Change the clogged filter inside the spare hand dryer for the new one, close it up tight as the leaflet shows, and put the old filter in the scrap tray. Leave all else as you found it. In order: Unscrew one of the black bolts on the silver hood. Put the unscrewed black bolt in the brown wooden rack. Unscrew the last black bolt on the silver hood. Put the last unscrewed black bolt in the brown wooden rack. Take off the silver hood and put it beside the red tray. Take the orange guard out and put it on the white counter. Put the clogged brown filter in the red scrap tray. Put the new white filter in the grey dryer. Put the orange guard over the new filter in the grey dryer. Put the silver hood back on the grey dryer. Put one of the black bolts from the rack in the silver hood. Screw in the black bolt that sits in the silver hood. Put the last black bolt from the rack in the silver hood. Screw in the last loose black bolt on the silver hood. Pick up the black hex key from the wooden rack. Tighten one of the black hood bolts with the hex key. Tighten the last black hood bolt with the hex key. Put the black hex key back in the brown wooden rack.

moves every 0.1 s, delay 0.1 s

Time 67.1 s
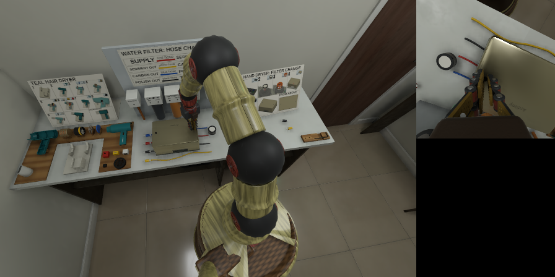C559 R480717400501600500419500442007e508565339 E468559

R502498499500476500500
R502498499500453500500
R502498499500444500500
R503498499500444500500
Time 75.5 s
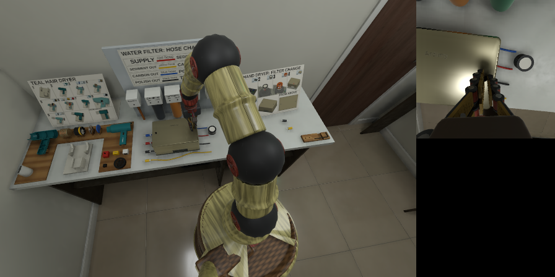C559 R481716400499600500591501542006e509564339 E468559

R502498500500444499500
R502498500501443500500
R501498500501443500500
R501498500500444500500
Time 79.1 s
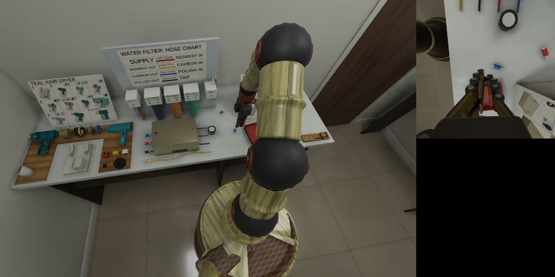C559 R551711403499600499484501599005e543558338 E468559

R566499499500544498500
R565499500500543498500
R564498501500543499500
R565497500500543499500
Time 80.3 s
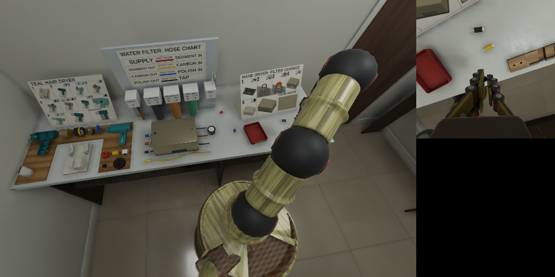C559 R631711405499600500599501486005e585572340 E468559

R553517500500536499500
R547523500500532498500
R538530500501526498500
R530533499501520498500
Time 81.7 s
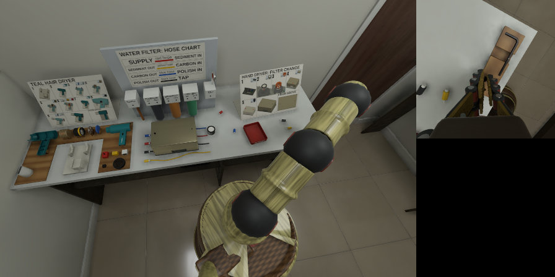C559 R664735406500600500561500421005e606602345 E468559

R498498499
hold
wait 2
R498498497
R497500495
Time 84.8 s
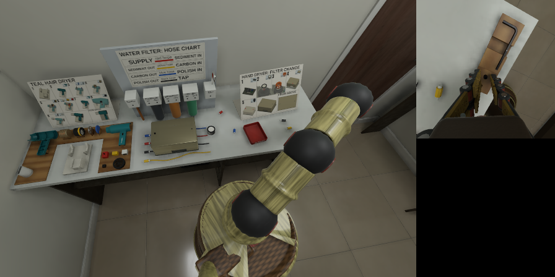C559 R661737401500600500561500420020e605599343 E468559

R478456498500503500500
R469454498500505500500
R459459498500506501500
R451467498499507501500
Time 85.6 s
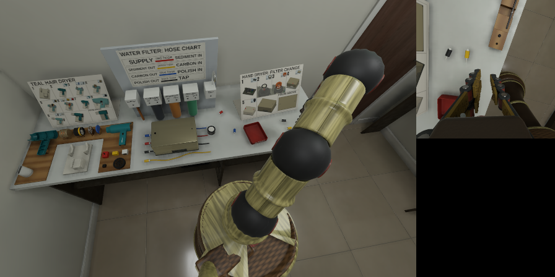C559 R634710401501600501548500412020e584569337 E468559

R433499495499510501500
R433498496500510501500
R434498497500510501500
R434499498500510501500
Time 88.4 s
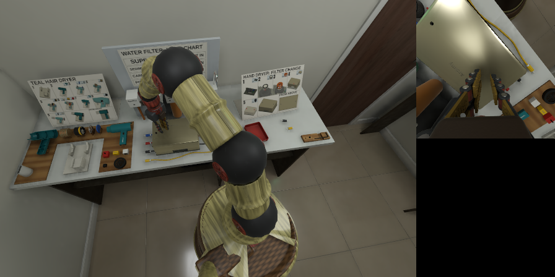C559 R437710392502600500447501415020e488568332 E468559

R482500500500503501500
R492500500
hold
R500499499
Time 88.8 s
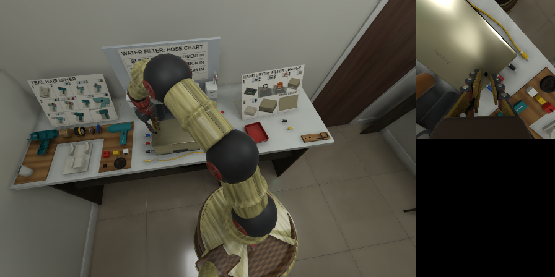C559 R428710391501600500443501418020e483571332 E468559

hold
R501499500
hold
hold
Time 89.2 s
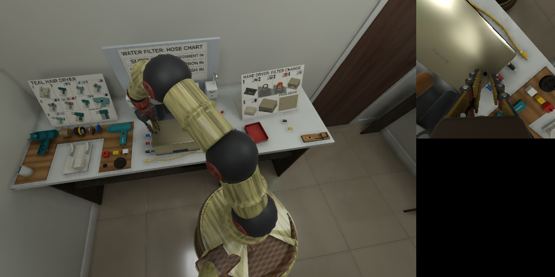C559 R427711391501600500443501418020e482571333 E468559

R504498500
hold
hold
hold
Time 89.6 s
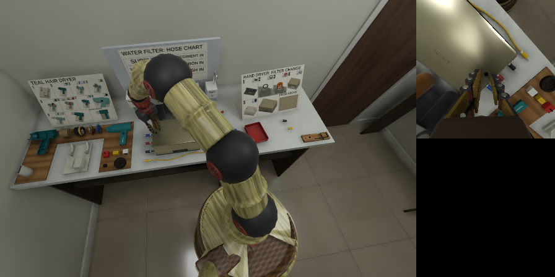C559 R428711392501600500443500418020e482571333 E468559

R502502499
R502505499
R502509498
R502511498
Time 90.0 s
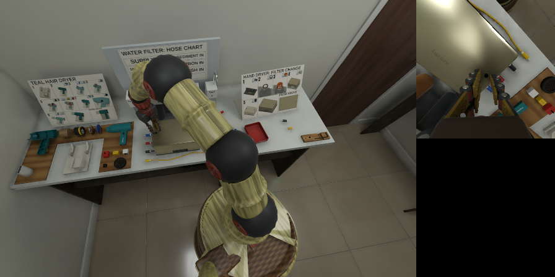C559 R428713391501600500443500418020e482572333 E468559

R502510498
R501505499
R501501499
hold
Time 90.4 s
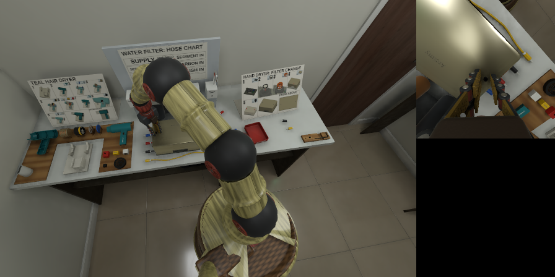C559 R428717391501600500443501418020e481574334 E468559

hold
R502500499500500500490
R502500500500500500490
R502501500500500500490
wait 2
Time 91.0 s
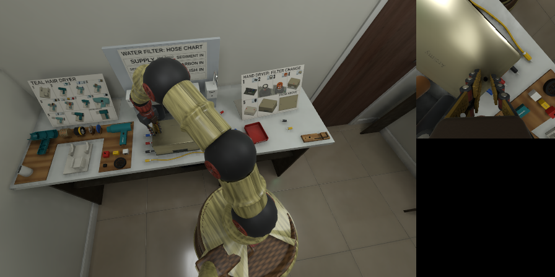C559 R428717391501600500443501418020e481574334 E468559

hold
R502500500500500500485
hold
hold
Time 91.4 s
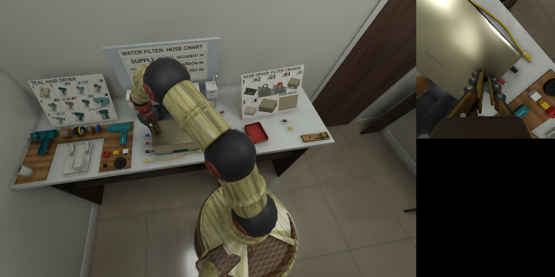C559 R428717391501600500443500418008e481575334 E468559

hold
hold
hold
hold
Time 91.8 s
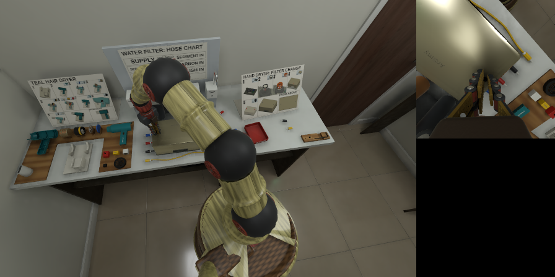C559 R428717391501600500443500418007e481575334 E468559

hold
R504499500500477500500
R504499500500454500500
R504499500500445500500
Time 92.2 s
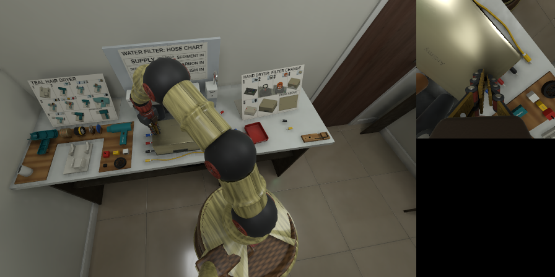C559 R428717391500600500454500411005e481574334 E468559

R504499500500444500500
R504499500501444499500
R504499500501444499500
R504499500500443500500
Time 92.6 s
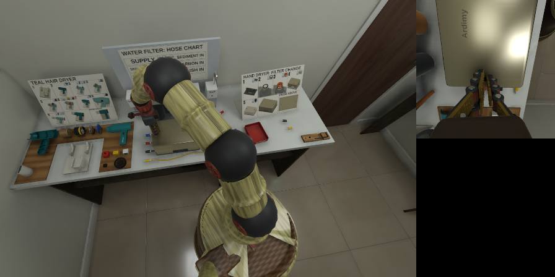C559 R428717391500600500533500406004e481574334 E468559

R503499500500443500500
R503499500500444500500
R503499501500444499500
R503499501500444499500
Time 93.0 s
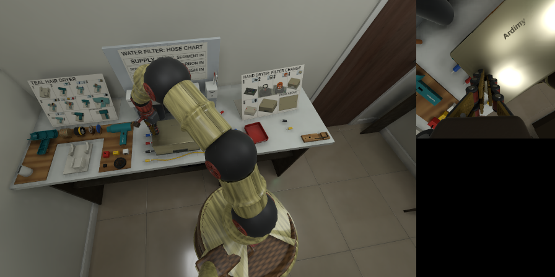C559 R428717391499600500592501462004e481574334 E468559

R503499501500443500500
R503499501500443500500
R503499501500444500500
R503499501500444500500
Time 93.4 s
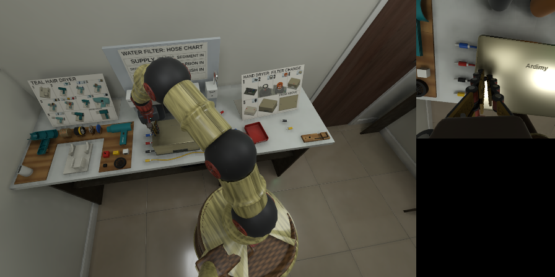C559 R429717391499600500590501543004e481575335 E468559

R503499501501444500500
R503499501501444500500
R502500500500444500500
R502500500500444500500
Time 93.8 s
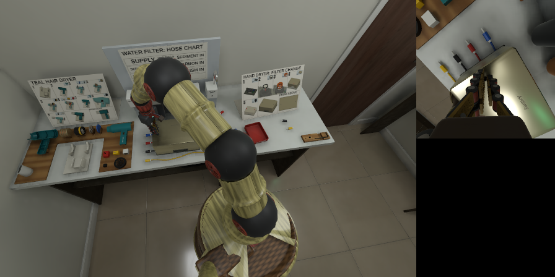C559 R428717392499600500529500596004e482574335 E468559

R503500500500444500500
R503500500500443500500
R503500500501443500500
R503500500501444500500
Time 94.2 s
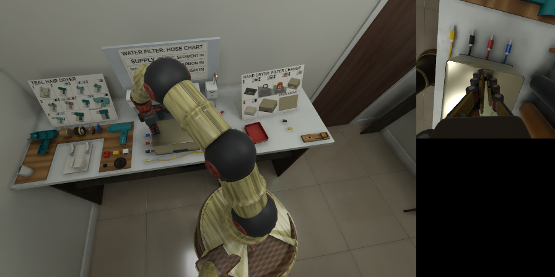C559 R428717392499600499448500586004e481575335 E468559

R503500499500444499500
R503500499500444499500
R503500500501444500500
R503500500501443500500
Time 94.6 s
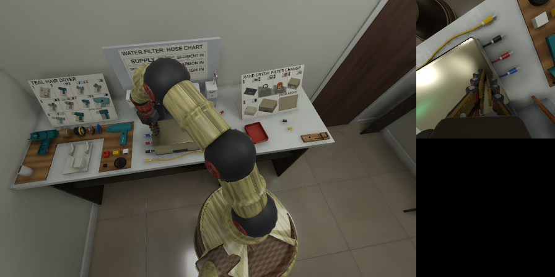C559 R428717392500600499402500519004e481575335 E468559

R503500500501447500514
R503500500500467500500
R503500500500488499500
hold
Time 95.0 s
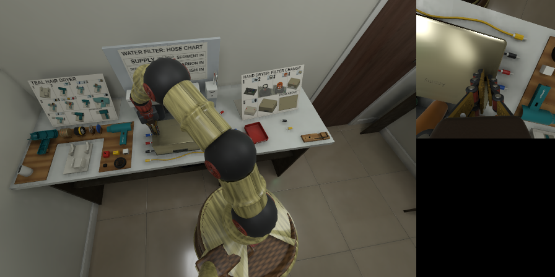C559 R427717392500600499412500452004e481575335 E468559

R503500500501500500500
R503500500
hold
hold
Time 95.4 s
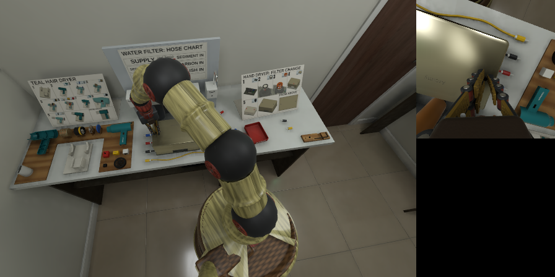C559 R427717392500600500413500450018e481575334 E468559

R502500500500504500500
R501499500500523500500
R501498500500544500500
R502499500500555500500
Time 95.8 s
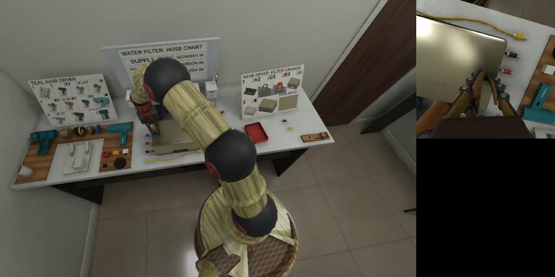C559 R427717392500600500407500462018e481575334 E468559

R502499500500557500500
R502499500500557500500
R502498500500556500500
R502498500500556500500
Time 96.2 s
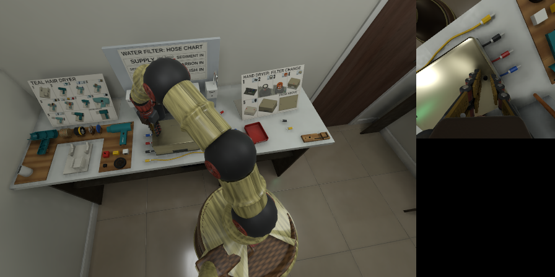C559 R428717392500600500410500543020e481575334 E468559

R502498500500556500500
R502498500500556500500
R503498499500555500500
R503498499500555500500
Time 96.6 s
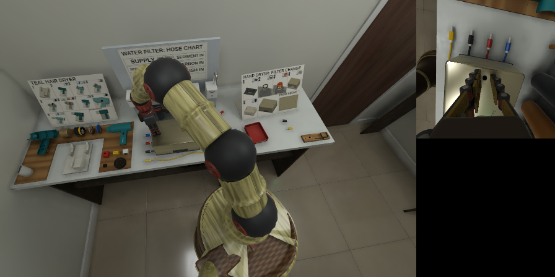C559 R428717392500600499471501596020e481575334 E468559

R502498499500556500500
R502498499500556500500
R502498499500556500500
R502498499500556500500
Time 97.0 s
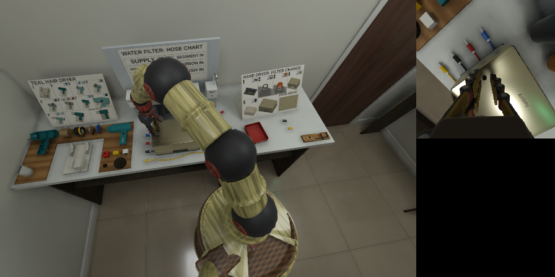C559 R429717391500600500551500586020e481574334 E468559

R502498499500556500500
R501498499500556500500
R501498499501556500500
R501498499501555500500
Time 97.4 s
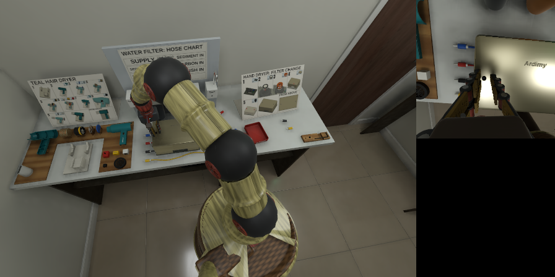C559 R429717391500600500598500519020e481574334 E468559

R502498498500555501500
R502498498500556501500
R501498499500556500500
R501498499500556500500
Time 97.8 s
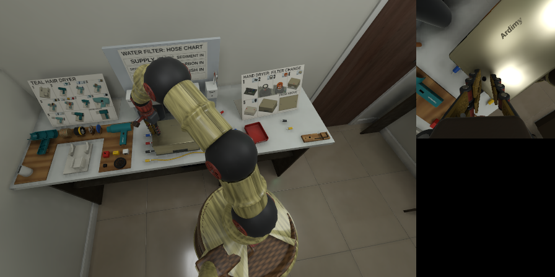C559 R429717391500600501580500440020e482574334 E468559

R501499500500556500500
R501499500500556500500
R501498500500556500480
R501499499500556500500
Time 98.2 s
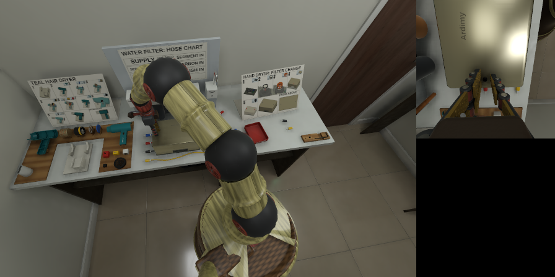C559 R428717391501600500509500400020e481574334 E468559

R500500500501552501500
R501500500501532500500
R502499499500512500500
hold
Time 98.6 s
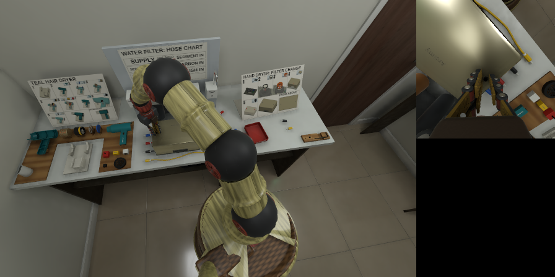C559 R428717391501600500444501417011e481575334 E468559

hold
hold
hold
R501499500500476500500
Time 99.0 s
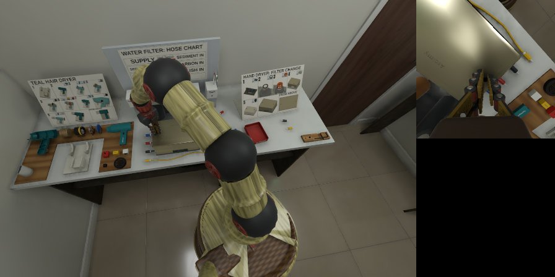C559 R428717391501600500442500419008e481575334 E468559

R501499499500453500500
R503499499500444500500
R503499500500444500500
R503499500500444500500
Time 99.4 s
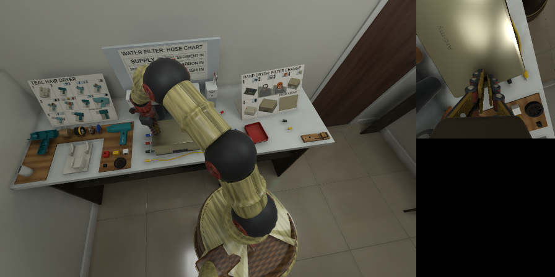C559 R428717391500600501493501400006e481574334 E468559

R503499501500444500500
R503499501500444500500
R503499501500444499500
R503499501500444499500
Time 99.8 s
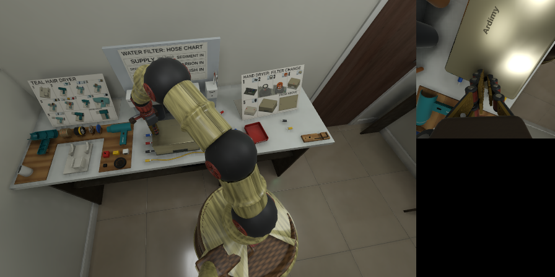C559 R428717391499600501569501428006e481574334 E468559

R503498501500445500500
R502498501500445500500
R502498501500444500500
R502498501501444500500
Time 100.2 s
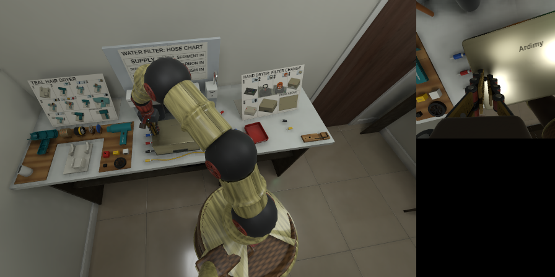C559 R428717391499600500600501503006e482575334 E468559

R502498501501444500500
R502498501501444500500
R502498501500444499500
R502498501500444499500
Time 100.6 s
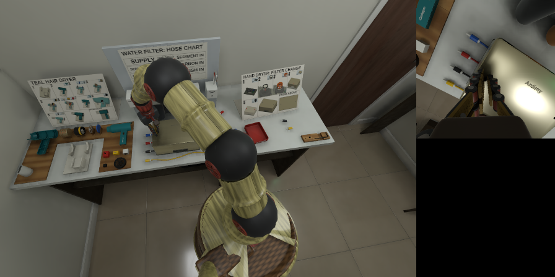C559 R428717392499600500565501576006e482575334 E468559

R502498500501444500500
R502498500501445500500
R502498500500445500500
R502498499500444500500
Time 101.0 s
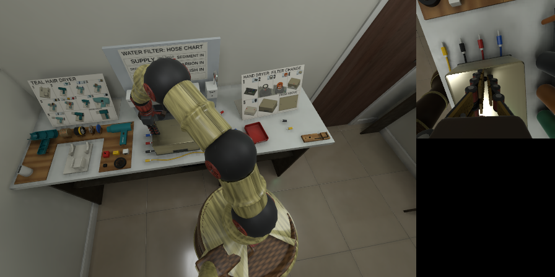C559 R428717392500600500487500599006e481575334 E468559

R502498499500444500500
R502498499500444500500
R502499499501444500500
R503499499501444500500
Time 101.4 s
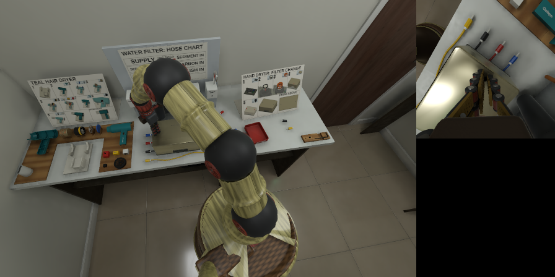C559 R428717391500600499418501557006e481575334 E468559

R503498499500444500500
R503499499500444500500
R503499499500448500514
R503499500500468500500
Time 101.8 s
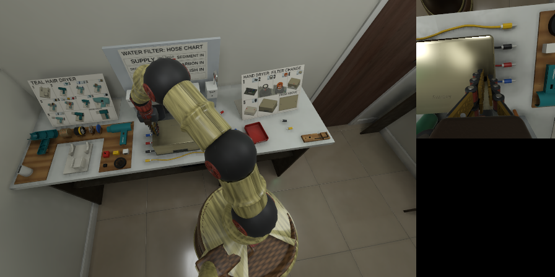C559 R428717391500600500403500477006e481575334 E468559

R503499500500488500500
hold
hold
hold
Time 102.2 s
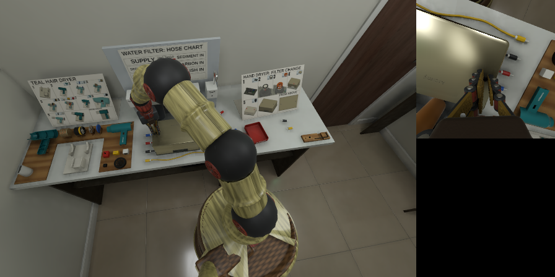C559 R428717391500600500414500449008e481575334 E468559

hold
hold
R501499499500504500500
R501499499500524500500
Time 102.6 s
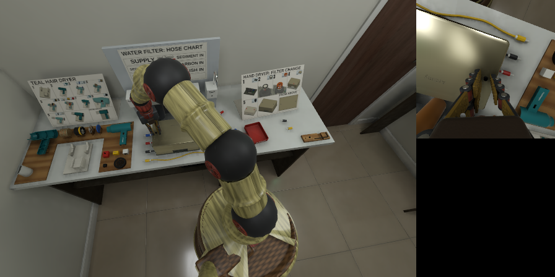C559 R428717391500600500414500450020e481575334 E468559

R501499500500545500500
R502499499500554500500
R502499499500556500500
R502499500500556500500
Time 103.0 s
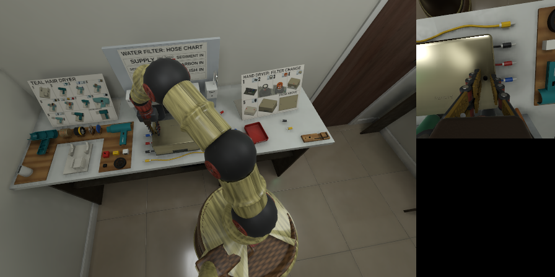C559 R427717391500600500400500502020e481575334 E468559

R502499501500556500500
R503499501500556500500
R503499500500556500500
R503499499500556500500
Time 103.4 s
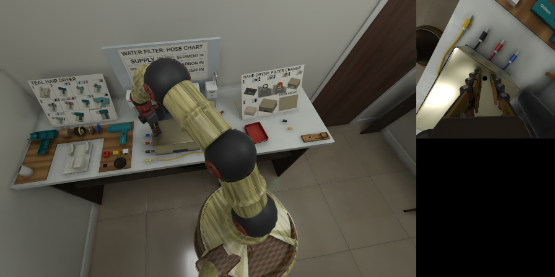C559 R428717392500600500434500576020e481575334 E468559

R502498499500556500500
R502498499500556500500
R502498500500556500500
R502498500500556500500
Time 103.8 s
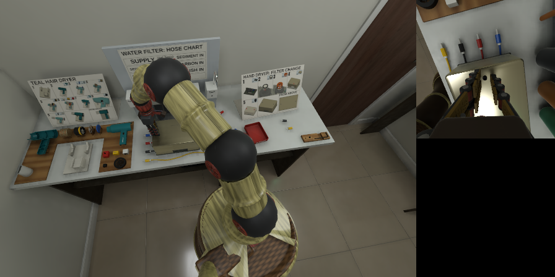C559 R428717392500600500512500599020e481575334 E468559

R502498500500556500500
R502498499500556500500
R501498499500556500500
R501498499501555500500
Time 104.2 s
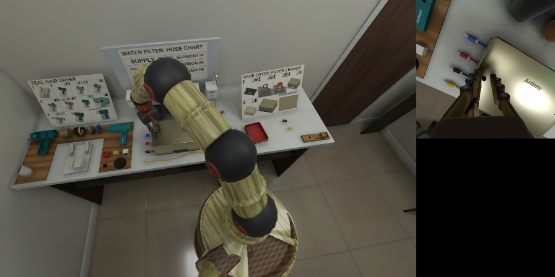C559 R429717391500600500582500557020e481575334 E468559

R501498499501555500500
R502498498500556501500
R502498499500556501500
R502498499500556500500
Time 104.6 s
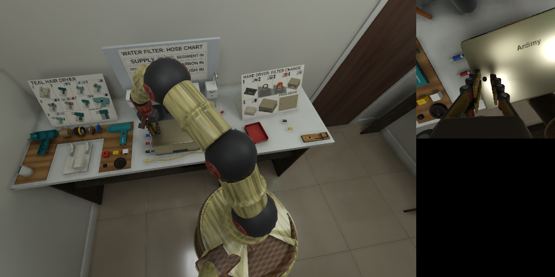C559 R429717391500600501598500478020e481574334 E468559

R501498499500556500500
R500498499500556500500
R500498499500556500500
R501498499500556501500
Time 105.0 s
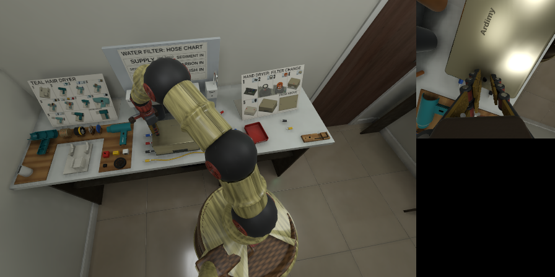C559 R428717391501600500549500413020e481574334 E468559

R501498499500555501480
R502499500500555500500
R501499500500552500500
R501500500500533500500
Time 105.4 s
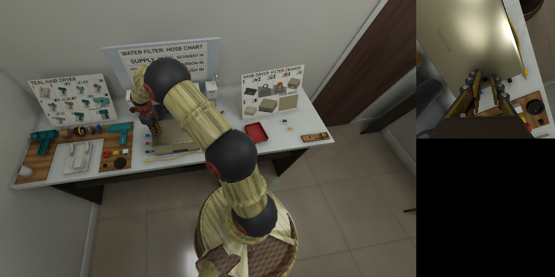C559 R428717391500600500468500405020e481574334 E468559

R501499499500512500500
R502499499
hold
hold
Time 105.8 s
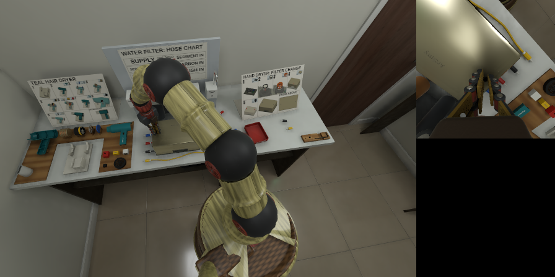C559 R428717391500600500442500419008e481575334 E468559

hold
R502498500500477500500
R502498500500453500500
R503498499501444500500
